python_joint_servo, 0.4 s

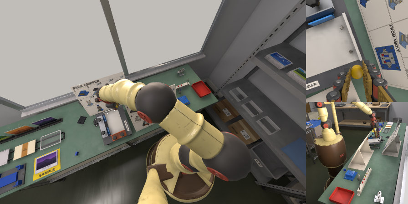R joints -48 -3 66 68 -10 38 147, 450 427 171, 20 6 -98, 98 -4 19, 21. Torso joints 254. Base. Camera 39 187 946, 47 -7 -88, -13 -99 0
arm.servo_j([-0.841, -0.046, 1.155, 1.195, -0.170, 0.658, 2.567])
arm.gripper.move(0.021)
torso.move(0.254)
base.move(0.000, 0.000, 0.000)

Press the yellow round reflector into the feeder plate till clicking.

arm.servo_j([-0.806, -0.021, 1.179, 1.198, -0.178, 0.606, 2.544])
arm.gripper.move(0.000)
